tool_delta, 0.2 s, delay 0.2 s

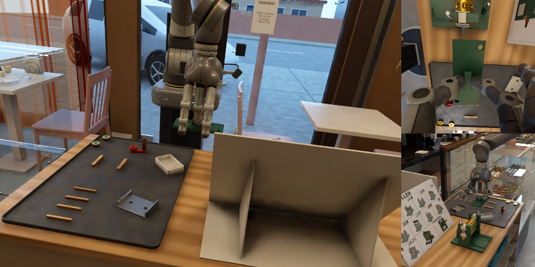R 21 278 770, 0 100 0, -14 0 -99, 7, tips 0 -17 175, 30 95 176, 0 13 178, -30 95 177. Base. Camera 464, 3 39 92, 100 -9 0

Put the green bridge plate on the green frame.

R612490460500501501493t500527486i500499500m500458474r500500500 B500500500
